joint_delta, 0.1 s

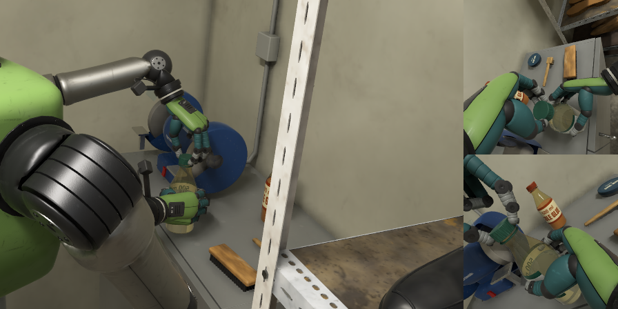R joints 34 -3 -62 69 -48 -56 164, 650 127 94, 74 63 -26, 65 -76 0, 59, tips 16 9 124, 21 82 125, 4 84 125, -13 84 121, -28 81 109. L joints 65 27 -51 67 86 -79 -47, 644 123 191, -1 0 -100, -23 97 0, 26, tips 6 -26 123, 24 -65 125, 6 -68 125, -10 -43 56, -22 -42 51. Camera -344 -695 762, 75 53 -40, 61 -79 11

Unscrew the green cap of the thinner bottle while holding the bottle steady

R499499500500498496502485t500539491i499480497m500487498r501495500l500496500 L466546488633356588817485t515464486i497516495m499520492r500500500l501501500
